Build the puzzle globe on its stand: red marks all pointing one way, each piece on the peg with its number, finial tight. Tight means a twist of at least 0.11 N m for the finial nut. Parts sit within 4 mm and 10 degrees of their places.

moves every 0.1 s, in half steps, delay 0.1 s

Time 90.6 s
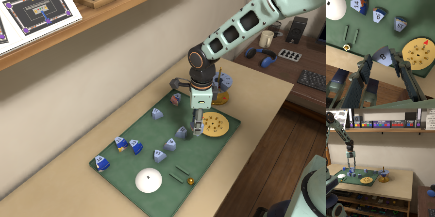C546 R521648386498600501498499600044e564517339

R563502611501434501500
R563504611503434500500
R564504610503434500500
R564502607503436500500
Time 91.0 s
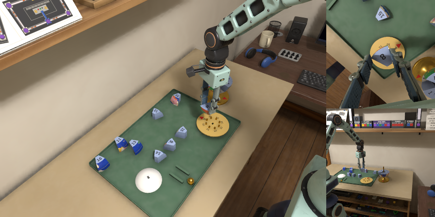C546 R535649410497600500451499587044e570522353

R563500608501436501500
R560500611500434500500
R559500610501438499500
R555498602503444500500
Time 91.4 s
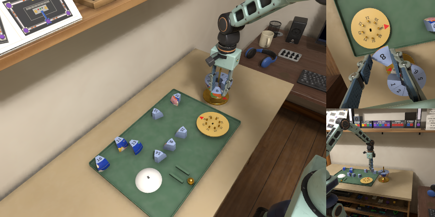C546 R549649433497600498415499553044e579530368

R543498577503456503500
R527498547501472501500
R509498522503486500500
hold
